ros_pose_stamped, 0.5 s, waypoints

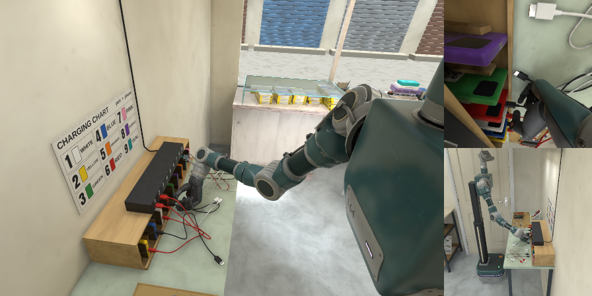R 524 -351 49, 53 84 -13, -19 -3 -98, 7, tips 18 31 106, 18 63 108, 7 44 75, -10 40 66, -22 39 59. Base. Camera 291 279 731, 9 -84 -54, -99 -12 3
pose: {position: {x: 0.5243, y: -0.3511, z: 0.0494}, orientation: {x: -0.706, y: 0.260, z: -0.136, w: 0.645}}
gripper: {position: 0.0075}
thumb: {thumb_x: 0.0175, thumb_y: 0.0308, thumb_z: 0.1063}
index: {index_x: 0.0177, index_y: 0.0627, index_z: 0.1079}
middle: {middle_x: 0.0067, middle_y: 0.0439, middle_z: 0.0746}
ring: {ring_x: -0.0099, ring_y: 0.0404, ring_z: 0.0664}
little: {little_x: -0.0216, little_y: 0.0390, little_z: 0.0592}
base: {forward: 0.0000, left: 0.0000, turn_left: 0.000}

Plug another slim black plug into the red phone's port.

pose: {position: {x: 0.5114, y: -0.3816, z: 0.0662}, orientation: {x: -0.705, y: 0.260, z: -0.136, w: 0.645}}
gripper: {position: 0.0120}
thumb: {thumb_x: 0.0170, thumb_y: 0.0292, thumb_z: 0.1064}
index: {index_x: 0.0167, index_y: 0.0672, index_z: 0.1078}
middle: {middle_x: 0.0066, middle_y: 0.0439, middle_z: 0.0747}
ring: {ring_x: -0.0099, ring_y: 0.0406, ring_z: 0.0664}
little: {little_x: -0.0214, little_y: 0.0389, little_z: 0.0592}
base: {forward: 0.0002, left: 0.0000, turn_left: 0.000}
